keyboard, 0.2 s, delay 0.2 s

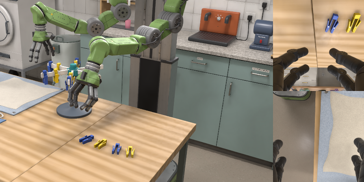R -496 577 1841, 0 100 0, -40 0 -91, 126, tips 18 -74 147, 18 74 147, -18 74 147, -18 -74 147. L -201 596 1264, -27 86 -44, 86 1 -51, 38, tips 18 27 147, 18 -27 147, -18 -26 146, -18 26 146. Base. Camera 741, 2 38 92, 100 -5 0

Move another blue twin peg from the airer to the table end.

L> a16 r30 w16 i5 q7 l2
